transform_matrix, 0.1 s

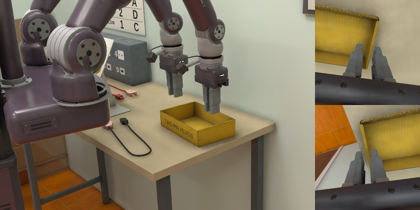R 457 -104 908, 0 0 -100, -8 100 0, 16. L 440 89 908, 0 -2 -100, -8 100 -2, 22. Base. Camera -191 -1170 1374, 39 86 -34, 90 -43 -7
right matrix: -0.997 -0.077 -0.002 0.457 -0.077 0.997 0.004 -0.104 0.002 0.004 -1.000 0.908; gripper: 0.016
left matrix: -0.997 -0.081 0.003 0.440 -0.081 0.997 -0.018 0.089 -0.001 -0.018 -1.000 0.908; gripper: 0.022
base: 0.000 0.000 0.000

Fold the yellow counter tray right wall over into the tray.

right matrix: -0.997 -0.079 -0.003 0.429 -0.079 0.997 -0.001 -0.129 0.004 0.000 -1.000 0.940; gripper: 0.040
left matrix: -0.997 -0.080 -0.003 0.410 -0.080 0.997 -0.006 0.113 0.004 -0.005 -1.000 0.941; gripper: 0.046
